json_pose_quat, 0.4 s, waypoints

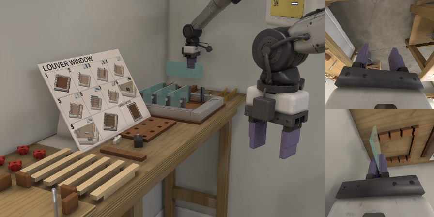R 192 -835 130, 0 -1 -100, 55 83 0, 4. L 266 401 200, 0 1 -100, -57 82 1, 52. Base. Camera 527 1003 453, -10 -95 -28, -99 10 0
{"right": {"position": [0.192, -0.835, 0.130], "rotation": [0.001, 0.290, 0.957, -0.003], "gripper": 0.004}, "left": {"position": [0.266, 0.401, 0.200], "rotation": [0.002, -0.301, 0.953, 0.004], "gripper": 0.052}, "base": [0.000, 0.000, 0.000]}

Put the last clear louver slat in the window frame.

{"right": {"position": [0.197, -0.801, 0.166], "rotation": [-0.003, 0.209, 0.978, 0.000], "gripper": 0.000}, "left": {"position": [0.266, 0.400, 0.200]}}
